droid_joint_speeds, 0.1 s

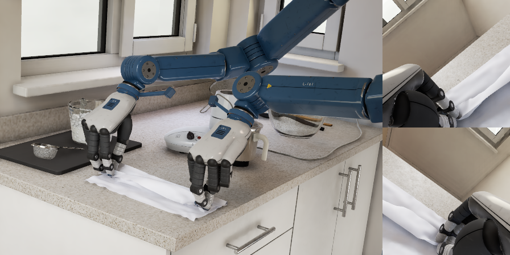R joints -20 44 24 95 56 -54 -15, 526 -705 26, -2 0 -100, 100 -3 -2, 0, tips 21 59 175, 33 76 177, 8 76 176, -15 61 79, -31 59 72. L joints 53 -19 -99 69 19 -82 94, 535 -399 27, -1 -1 -100, -100 9 1, 0, tips 21 -57 178, 35 -71 178, 9 -73 179, -14 -61 79, -31 -59 72. Torso joints 620. Camera 1674 309 532, -81 -54 -24, -57 82 8

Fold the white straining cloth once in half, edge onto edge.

[0.00, 0.00, 0.00, -0.01, 0.00, 0.01, -0.01, 1.00, 0.000, 0.000, 0.000, 0.000, 0.000, 0.000, 0.000, 0.000, 0.000, 0.000, 0.000, 0.000, 0.000, 0.000, 0.000, 0.01, -0.01, -0.01, -0.01, -0.01, 0.00, -0.02, 1.00, 0.000, 0.000, 0.000, 0.000, 0.000, 0.000, 0.000, 0.000, 0.000, 0.000, 0.000, 0.000, 0.000, 0.000, 0.000, 0.000]
